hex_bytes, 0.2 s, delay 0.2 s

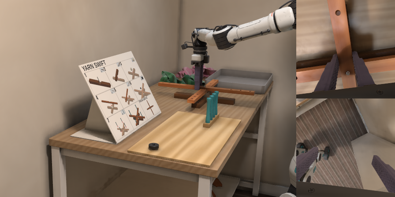R 954 126 2109, 0 100 0, 86 0 51, 128. L 257 445 1948, 1 100 -1, 39 0 92, 32. Base. Camera 512, 1 25 97, 100 -2 0

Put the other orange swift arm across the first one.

80080080080080080000080E7E87FF7B47C2805D68800800800
